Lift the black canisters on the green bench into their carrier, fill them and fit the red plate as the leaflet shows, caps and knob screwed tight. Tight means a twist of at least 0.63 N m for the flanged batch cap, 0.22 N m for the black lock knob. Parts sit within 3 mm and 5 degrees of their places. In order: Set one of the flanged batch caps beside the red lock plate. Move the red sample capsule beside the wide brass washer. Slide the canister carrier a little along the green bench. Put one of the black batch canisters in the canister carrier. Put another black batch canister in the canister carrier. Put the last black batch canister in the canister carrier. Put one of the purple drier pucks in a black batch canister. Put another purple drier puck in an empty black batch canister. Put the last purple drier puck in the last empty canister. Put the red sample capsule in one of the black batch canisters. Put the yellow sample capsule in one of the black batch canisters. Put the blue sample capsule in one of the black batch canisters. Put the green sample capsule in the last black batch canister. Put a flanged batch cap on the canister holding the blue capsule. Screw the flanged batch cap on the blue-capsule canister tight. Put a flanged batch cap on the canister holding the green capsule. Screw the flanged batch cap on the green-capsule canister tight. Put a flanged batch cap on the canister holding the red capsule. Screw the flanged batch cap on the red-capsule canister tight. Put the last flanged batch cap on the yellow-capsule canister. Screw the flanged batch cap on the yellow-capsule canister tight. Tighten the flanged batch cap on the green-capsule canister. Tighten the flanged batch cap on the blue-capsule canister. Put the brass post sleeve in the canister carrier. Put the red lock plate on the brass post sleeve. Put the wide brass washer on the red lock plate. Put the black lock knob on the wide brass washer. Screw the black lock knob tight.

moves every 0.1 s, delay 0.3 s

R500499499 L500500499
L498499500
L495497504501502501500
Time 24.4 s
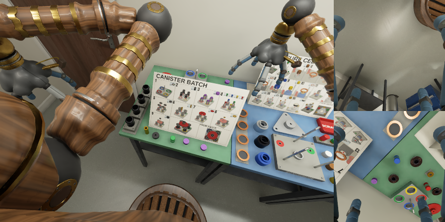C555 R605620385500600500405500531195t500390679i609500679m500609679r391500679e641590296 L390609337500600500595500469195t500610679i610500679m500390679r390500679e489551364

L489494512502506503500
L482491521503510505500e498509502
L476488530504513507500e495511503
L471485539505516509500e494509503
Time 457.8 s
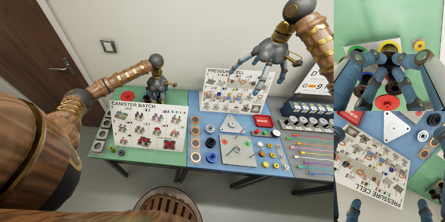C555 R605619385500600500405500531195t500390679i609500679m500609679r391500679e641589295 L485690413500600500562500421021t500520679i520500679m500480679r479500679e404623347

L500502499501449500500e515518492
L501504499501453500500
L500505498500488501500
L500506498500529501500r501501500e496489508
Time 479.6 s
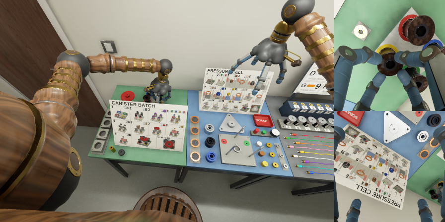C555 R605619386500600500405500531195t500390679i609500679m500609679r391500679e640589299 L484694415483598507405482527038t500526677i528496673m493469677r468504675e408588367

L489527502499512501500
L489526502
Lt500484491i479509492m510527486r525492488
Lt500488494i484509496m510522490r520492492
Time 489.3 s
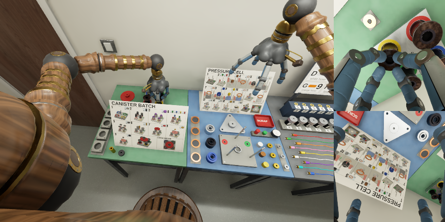C555 R605619385500600500405500531195t500390679i609500679m500609679r391500679e641589295 L485691413500600500401500483026t500522679i523501680m502477680r478500680e400590360

L500500499500454500500i499500500m500502500
L499499499500453500500i499500500m500501500e503512498
L500500499500452500500
L500499499500452500500e504512498
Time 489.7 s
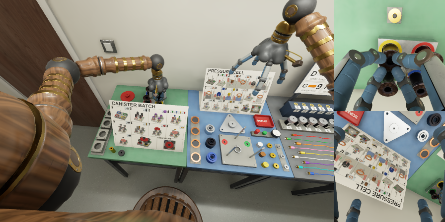C555 R605619385500600500405500531195t500390679i609500679m500609679r391500679e641589295 L485691413500600500437500422022t500521679i521500679m500479679r479500679e400594359

L500499498500452500500
L500499498500452500500e504513497
L500500498500452500500
L500502499501452500500e505516496
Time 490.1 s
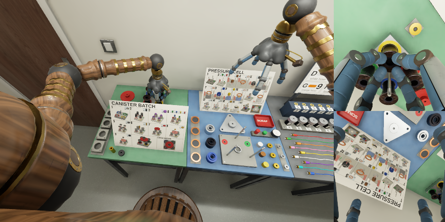C555 R605619385500600500405500531195t500390679i609500679m500609679r391500679e641589295 L485690413500600499506499400021t500520679i521500679m500479679r480500679e399599357

L500505499501461500500
L500506499500497500500
L500507498500532500500e506493506
L500507498500546500500e505487508
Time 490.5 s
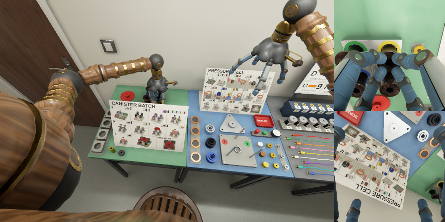C555 R605619385500600500405500531195t500390679i609500679m500609679r391500679e641589295 L485691413500600500571499430021t500520679i520500679m501480679r480499679e399605355

L500507499500548500500t500502501r498499501e505489507
L500507499500549500500e505491506
L499506499500549501500t500503501i503502501m502497501e505490506
L499506499500549500500t500504502m502497502r497495502e506491506
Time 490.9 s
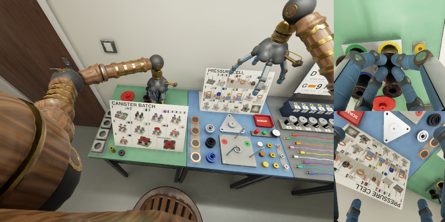C555 R605619385500600500405500531195t500390679i609500679m500609679r391500679e641589296 L485691414500600500536500407017t500518678i519499678m499482678r482501678e399600358

L499506499500549500500i503503502m502496502r497496502e505492505
L499506498500548500500t500504502i503502502r496495502e505493505
L499506498500548500500t500505502i503502502m502496502e505492505
L498504498500549500500m502496502r496496502e505492505
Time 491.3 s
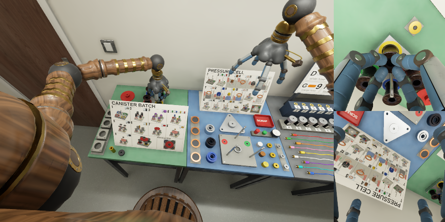C555 R605619385500600500405500531195t500390679i609500679m500609679r391500679e641589296 L486692414500600500464500407017t500518678i519499678m499482678r481502678e400595360

L499501498499544503500t500509502i508503502m503491502r492497502e511492507
L501495499495526511500t500515502i515503502m503485502r485499502
L503490500493509517500t500520501i522502501m502478501r479500501
L504491500495502512500t500515499i519499499m500477500r482502499
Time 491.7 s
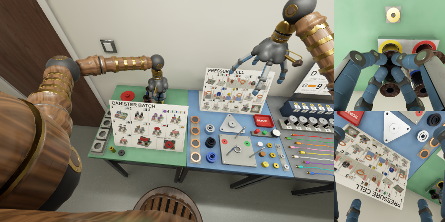C555 R605619385500600500405500531195t500390679i609500679m500609679r391500679e641589296 L485691414499600500411499454021t500521679i520500678m499480678r480498679e401589362

L502497498498501505500i512498499m499488499r489502499
L499505498i504498499m498496499
L498511498i501499500m499501500r499501500e508505501
L499512499
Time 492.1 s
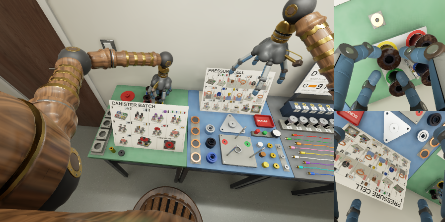C555 R605619385500600500405500531195t500390679i609500679m500609679r391500679e641589295 L485689413482598493407481468065t500542679i541502679m501457679r460498679e412585366

L500508500t500496500i497500500m500503500r503501500
L500504499t500495500i496500500m500505500r505500500
Lt500495500i495500500m500505500r505500500
Lt500495500i496500500m500505500r505500500
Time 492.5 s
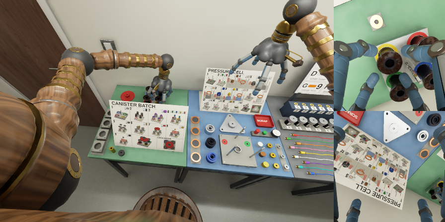C555 R605619385500600500405500531195t500390679i609500679m500609679r391500679e641589295 L486693413481598493407480468067t500543679i543500679m500456679r457500679e415587367

Lt500495500i495500500m500505500r505500500
Lt500495500i495500500m500505500r505500500
Lt500495500i495500500m500505500r501500500
Lt500501500i495500500m500505500
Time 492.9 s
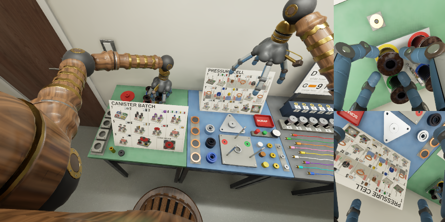C555 R605619385500600500405500531195t500390679i609500679m500609679r391500679e641589295 L485694413481598494407480469054t500536679i538500679m500462679r463500679e414587366

Lt500498499i498500499m500502499r503500499
Lt500489495i486500493m500515493r518500493
Lt500479490i474500486m500526486r530500485
Lt500476488i466500481m500533481r536500480
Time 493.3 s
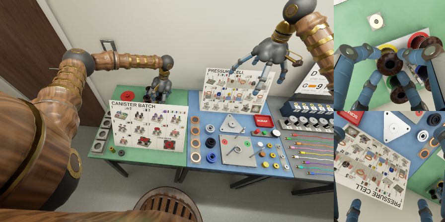C555 R605619385500600500405500531195t500390679i609500679m500609679r391500679e641589295 L486694413481598494407480469048t500534679i534500679m500466679r463500680e415587366

Lt500480489i467499482
hold
Li468498482m499529483r534500481
L500500499
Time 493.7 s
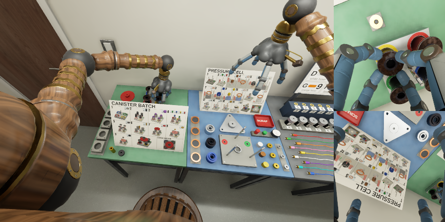C555 R605619385500600500405500531195t500390679i609500679m500609679r391500679e641589295 L485694413481598493407480469038t500528677i532502678m501471677r466500678e415587366

L498504498
L496508498
L495512497i468499482m498528484
L494516497m499529483
L492520496
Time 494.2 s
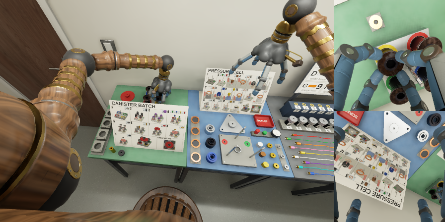C555 R605619385500600500405500531195t500390679i609500679m500609679r391500679e641589296 L485694413481598493407479469037t500528677i533501678m501471677r467500678e415588367

L491523496
L492523496
L492523496
hold
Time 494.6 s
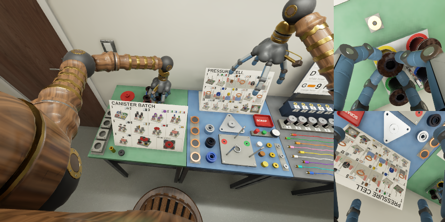C555 R605619385500600500405500531195t500390679i609500679m500609679r391500679e641590297 L484695414480598494407479469036t500527676i532501677m501472676r467499678e414589368

hold
hold
L492523496500508498500
L492523497500515498500e496507497
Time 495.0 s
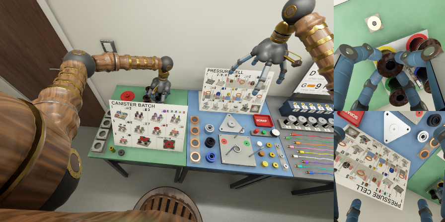C555 R605619386500600500405500531195t500390679i609500679m500609679r391500679e640589297 L483695414480598494407479469036t500527675i532500677m502471676r467499678e414589368

L492523497500518498500e495505497
L492523498500519498500e495507497
L491522499499519498500e495507497
L492522499499519498500
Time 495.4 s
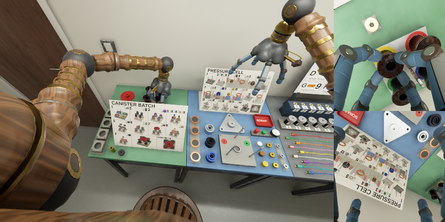C555 R605619386500600500405500531195t500390679i609500679m500609679r391500679e640589298 L484695414479598497404479482036t500527675i530498676m498471676r465501678e414587368

L492522499500513498500t500482492i472504486m505528485
L492522500
hold
hold
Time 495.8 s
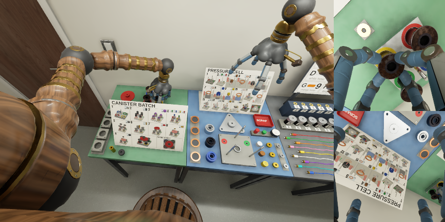C555 R605619386500600500405500531195t500390679i609500679m500609679r391500679e640589298 L483695414478598502403478506036t500527675i527494674m492471676r462505679e413585369

L492522501499510497500
L492522501499518497500
L493522501499522498500
L493522501499522498500e494505497
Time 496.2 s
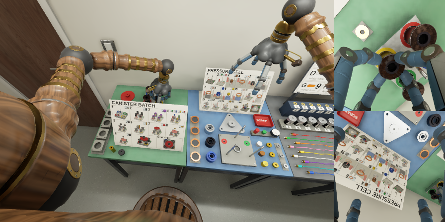C555 R605619386500600500405500531195t500390679i609500679m500609679r391500679e640589298 L483695415478598503403478511036t500526675i527494674m491471676r462506679e413585369

L494521501498521497500e494505497
L495521502498520497500e492505496
L495521501498514497500
hold
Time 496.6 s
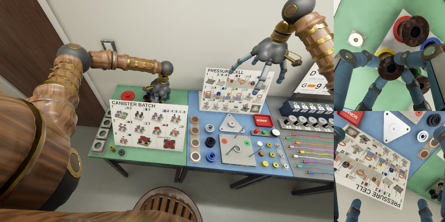C555 R605619386500600500405500531195t500390679i609500679m500609679r391500679e640589298 L483695415479597509410477538035t500525674i526487674m486471675r464511679e412582369

hold
L496520500497511497500
L496520500497519497500
L496520500497522497500
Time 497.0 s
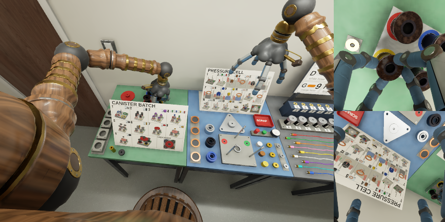C555 R605619386500600500405500531195t500390679i609500679m500609679r391500679e641589298 L483695415480597512414477546034t500524673i526485674m484470675r466512678e411581369

L497520500497523497500
L496520500496523497500
L496520498496520497500e494505497
L497520498497514498500t500487495m518530485e498508498
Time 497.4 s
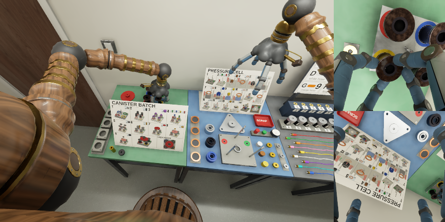C555 R605619386500600500405500531195t500390679i609500679m500609679r391500679e641589298 L483695416483597517429476566034t500523672i526486675m483470675r467512678e409580368

L498520498496508498500e499511498
L498519498
hold
L499518498496503498500
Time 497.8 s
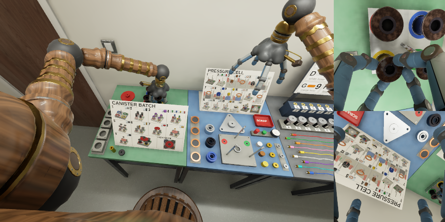C555 R605619386500600500405500531195t500390679i609500679m500609679r391500679e641589298 L482696416486597519440476577033t500523671i523483674m480470675r467514678e407578368

L501513497496496498500
L505506496496489498500
L507500495496487498500
L508495494497488498500t500489496i479505489m507524489r525495487
L507495494497493498500t500495498i490501496m501508497r508497497
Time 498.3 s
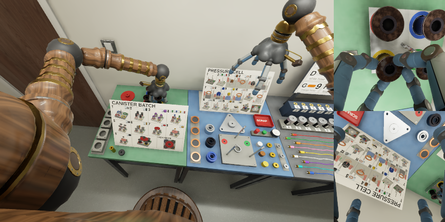C555 R605619386500600500405500531195t500390679i609500679m500609679r391500679e641589297 L483695416485597518435477572034t500523672i526485675m483470675r468513678e408578367

Lt500499498i496496498m496499499r499501500
L503496494t500500498i497497497m496498498r498500500
Lt500501499i498498497m497498498r498500500
Lt500501500i499499498m499499499r498499500
